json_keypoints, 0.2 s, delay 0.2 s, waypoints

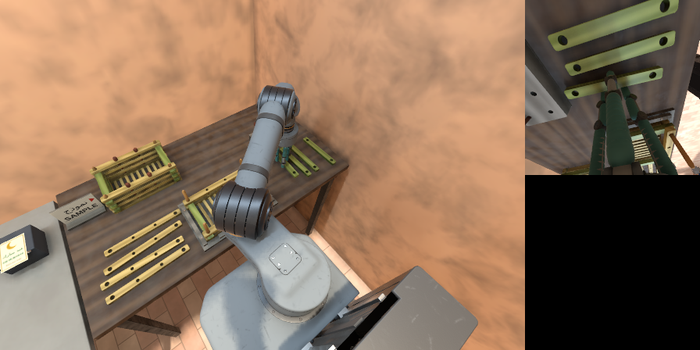R 506 -360 28, 0 0 -100, -89 -45 0, 35. Base. Camera 0 125 861, 48 -35 -80, -59 -80 0
{"arm": {"points": [505.7, -359.3, 148.4, 530.0, -347.3, 28.3, 481.0, -371.9, 28.5]}, "base": [0.0, 0.0, 0.000]}

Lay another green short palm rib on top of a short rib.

{"arm": {"points": [489.1, -298.6, 197.9, 499.0, -293.3, 77.9, 479.8, -303.0, 77.8]}, "base": [0.0, 0.8, 0.000]}
